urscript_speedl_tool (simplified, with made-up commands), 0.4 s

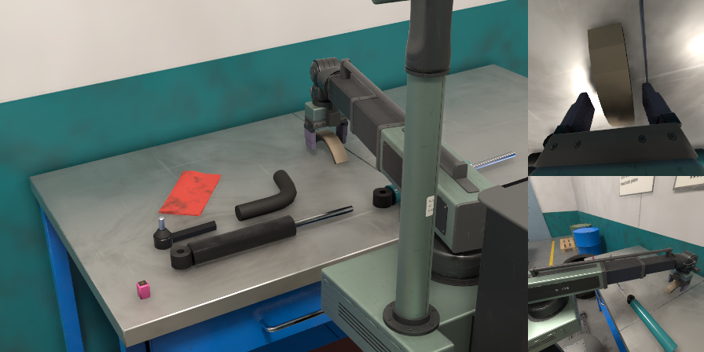R 130 876 1871, 0 100 0, 92 0 40, 75. Base. Camera 1807, -1 46 89, 100 3 0

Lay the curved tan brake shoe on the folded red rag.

speedl(in_tool([0.000, 0.000, 0.000, 0.00, 0.00, 0.00]), a=5)
rq_move(159)
set_base([0.000, 0.000, 0.000])
